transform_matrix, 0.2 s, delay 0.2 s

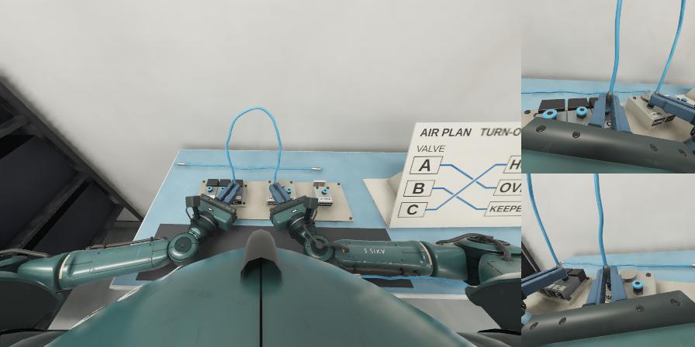R 429 -44 73, 91 40 -7, 40 -92 0, 10. L 431 81 74, 90 -44 -6, -44 -90 -1, 10. Base. Head 0 48. Camera 109 0 496, 67 0 -74, 0 -100 0
right matrix: 0.064 0.402 0.913 0.429 0.029 -0.916 0.401 -0.044 0.998 0.001 -0.070 0.073; gripper: 0.010
left matrix: 0.047 -0.439 0.897 0.431 -0.035 -0.898 -0.438 0.081 0.998 -0.011 -0.057 0.074; gripper: 0.010
base: 0.000 0.000 0.000
head: 0.001 0.838

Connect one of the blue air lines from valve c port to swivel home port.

right matrix: 0.053 0.407 0.912 0.429 0.022 -0.914 0.406 -0.043 0.998 -0.002 -0.057 0.073; gripper: 0.000
left matrix: 0.050 -0.443 0.895 0.430 -0.034 -0.897 -0.441 0.082 0.998 -0.008 -0.060 0.070; gripper: 0.000
